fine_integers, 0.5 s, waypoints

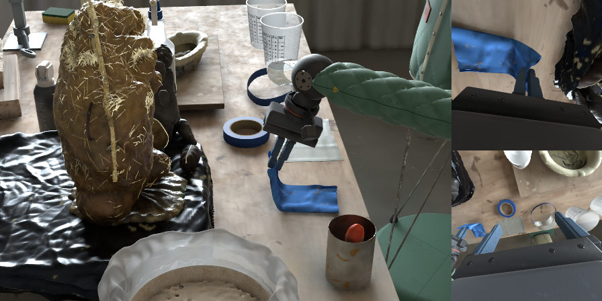R 702 81 351, 0 0 -100, 0 -100 0, 110. L 608 492 93, 33 -4 -94, 93 -12 34, 6. Camera 760 1794 911, -3 -86 -52, -100 5 -1
70245,8093,35149,31398,-2,-34,11000,60786,49229,9324,21502,18959,3309,593

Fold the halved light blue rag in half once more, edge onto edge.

70249,8093,35157,31389,9,-38,11000,53941,50325,9021,19762,17433,5436,19
